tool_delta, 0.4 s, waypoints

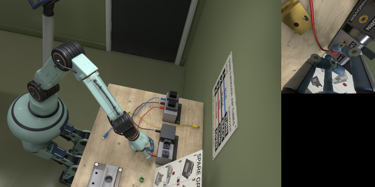R 144 1088 551, 54 84 -11, 82 -55 -16, 29, tips 0 28 102, 17 9 146, -17 10 146. Camera 1137, 7 76 64, 100 -10 0

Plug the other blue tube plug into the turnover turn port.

R507494450501486520499t500500500i500500500m500499500
